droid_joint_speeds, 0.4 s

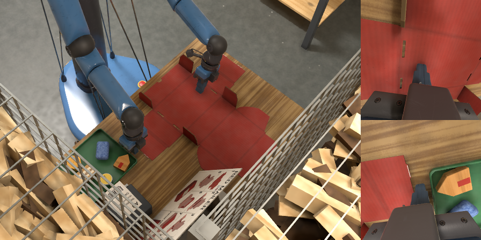R joints 12 13 74 -1 -87 -11, 503 -308 792, 0 -2 -100, 0 -100 2, 0. L joints -12 14 72 18 -82 10, 506 53 795, 0 -31 -95, 0 -95 31, 0. Torso joints 747. Base. Camera 1130 -845 2503, -30 38 -87, 74 67 4

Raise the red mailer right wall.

[-0.06, -0.01, 0.02, 0.00, -0.02, 0.06, 1.00, 0.00, 0.00, 0.01, 0.00, 0.00, 0.00, 1.00, -0.001, 0.000, 0.000, 0.000]
